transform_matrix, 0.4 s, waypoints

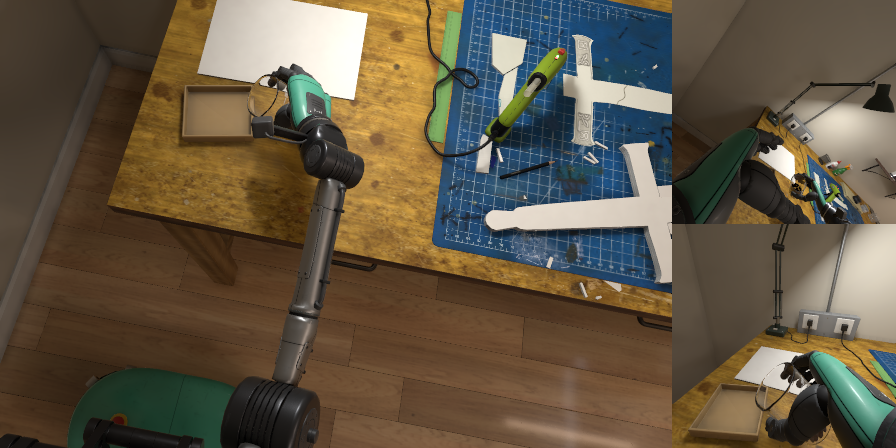R 692 -183 112, 19 58 -79, 98 -3 22, 58, tips 15 12 124, 21 84 125, 4 85 125, -13 87 122, -28 86 109. L 498 118 337, 34 -93 -12, -92 -35 18, 96, tips 15 12 123, 21 -106 124, 4 -106 125, -13 -107 122, -28 -104 102. Camera 283 -316 848, 30 -1 -95, 18 -98 7
right matrix: -0.104 0.976 0.192 0.692 0.814 -0.027 0.580 -0.183 0.571 0.217 -0.792 0.112; gripper: 0.058; thumb: 0.015 0.012 0.124; index: 0.021 0.084 0.125; middle: 0.004 0.085 0.125; ring: -0.013 0.087 0.122; little: -0.028 0.086 0.109
left matrix: 0.212 -0.917 0.337 0.498 -0.053 -0.355 -0.933 0.118 0.976 0.180 -0.124 0.337; gripper: 0.096; thumb: 0.015 0.012 0.123; index: 0.021 -0.106 0.124; middle: 0.004 -0.106 0.125; ring: -0.013 -0.107 0.122; little: -0.028 -0.104 0.102

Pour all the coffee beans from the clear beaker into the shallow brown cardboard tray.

right matrix: -0.238 0.950 0.201 0.712 0.919 0.153 0.362 -0.140 0.314 0.271 -0.910 0.099; gripper: 0.043; thumb: 0.015 0.032 0.121; index: 0.021 0.072 0.124; middle: 0.004 0.080 0.124; ring: -0.012 0.084 0.122; little: -0.028 0.085 0.110
left matrix: 0.212 -0.918 0.336 0.498 -0.053 -0.354 -0.934 0.118 0.976 0.180 -0.124 0.337
